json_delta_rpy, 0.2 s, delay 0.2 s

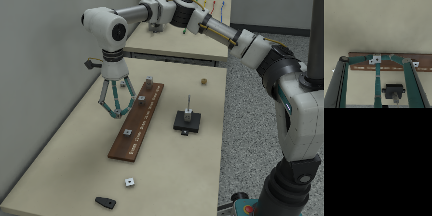R 632 -66 89, 1 0 -100, -64 -76 -1, 19, tips 0 -22 199, 13 8 199, -10 5 198. Base. Camera 475 654 667, 1 -79 -61, -100 -2 0

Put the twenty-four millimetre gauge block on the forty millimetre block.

{"arm": {"position": {"x": -41.9, "y": -8.2, "z": 13.5}, "rotation": {"roll": 0.0, "pitch": 0.2, "yaw": -0.5}, "grip": 0.03}}
